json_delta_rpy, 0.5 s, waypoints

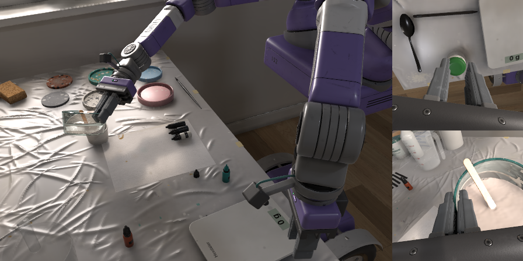R 708 -97 131, 68 66 -32, 67 -74 -9, 8. L 500 480 199, 0 0 -100, -38 -92 0, 26. Camera 789 741 704, -31 -72 -62, -92 40 -1

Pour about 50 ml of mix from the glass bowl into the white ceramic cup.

{"right": {"position": {"x": -1.6, "y": -3.7, "z": 4.0}, "rotation": {"roll": 4.2, "pitch": -3.1, "yaw": -0.1}, "grip": 0.00}, "left": {"position": {"x": -0.5, "y": 0.1, "z": 1.2}, "rotation": {"roll": 0.0, "pitch": 0.1, "yaw": 0.0}}}
